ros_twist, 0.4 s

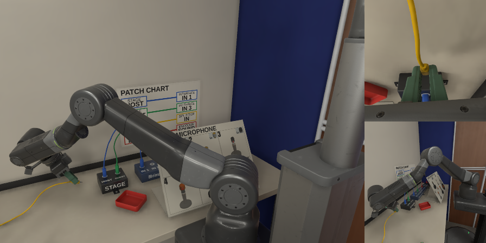R 602 360 65, 2 -48 -88, 100 7 -1, 11. Base. Camera -358 388 631, 83 -45 -34, -48 -88 1

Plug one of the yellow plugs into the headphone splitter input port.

twist: {linear: {x: 0.125, y: -0.019, z: 0.024}, angular: {x: 0.64, y: 0.03, z: 0.03}}
gripper: {position: 0.000}
cmd_vel: {linear: {x: 0.000, y: 0.000}, angular: {z: 0.000}}
